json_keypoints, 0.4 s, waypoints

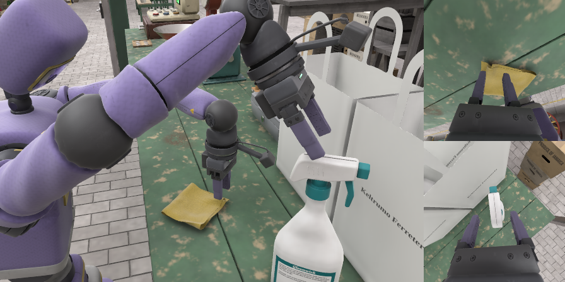R 489 -283 296, 46 -35 -82, -60 -80 0, 56. L 423 -46 52, 0 0 -100, -66 -75 0, 30. Camera 266 -626 509, 20 85 -49, 97 -24 -2
{"right": {"points": [433.8, -241.5, 394.0, 511.7, -252.5, 295.7, 465.7, -313.5, 295.8]}, "left": {"points": [423.1, -46.2, 171.7, 406.3, -65.2, 51.7, 439.1, -27.6, 51.6]}}

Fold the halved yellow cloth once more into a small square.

{"right": {"points": [434.2, -241.5, 393.9, 511.8, -252.4, 295.2, 465.9, -313.5, 295.5]}, "left": {"points": [427.2, -53.2, 159.3, 407.0, -69.2, 39.4, 446.3, -38.3, 39.1]}}
